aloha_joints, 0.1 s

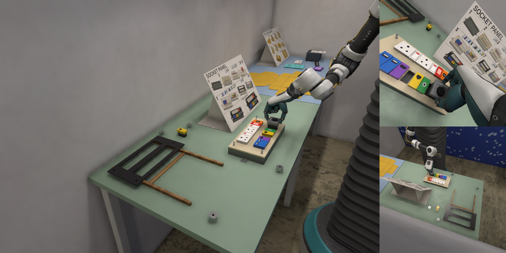R joints -20 24 111 -14 -84 85, 286 -432 82, 1 0 -100, 28 -96 0, 24, tips 13 20 124, 14 73 125, 7 45 63, -10 43 56, -22 41 51. Torso joints 454. Base. Camera 1183 75 599, -55 -68 -48, -76 65 -4
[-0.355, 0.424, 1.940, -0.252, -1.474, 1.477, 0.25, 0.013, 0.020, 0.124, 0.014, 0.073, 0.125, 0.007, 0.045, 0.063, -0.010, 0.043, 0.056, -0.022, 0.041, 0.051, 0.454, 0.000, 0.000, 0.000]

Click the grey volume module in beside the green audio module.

[-0.354, 0.418, 1.928, -0.258, -1.462, 1.478, 0.09, 0.016, 0.049, 0.116, 0.019, 0.043, 0.116, 0.007, 0.045, 0.063, -0.010, 0.043, 0.056, -0.021, 0.041, 0.052, 0.454, 0.000, 0.000, 0.000]
